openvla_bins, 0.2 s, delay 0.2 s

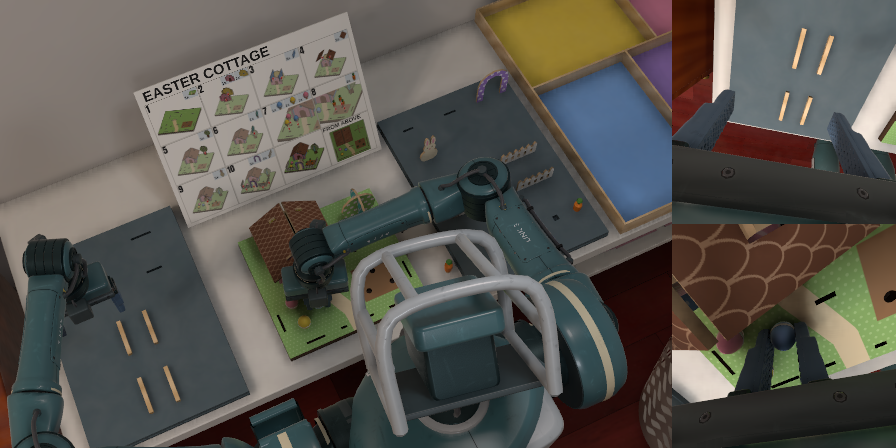R -33 142 1716, 4 47 88, 99 -16 4, 22. L -400 150 1524, 4 47 88, 91 -38 16, 90. Base. Camera 1614, -4 -47 -88

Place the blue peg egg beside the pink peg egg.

128 128 128 128 128 128 85 128 128 128 128 128 128 208 128 128 128
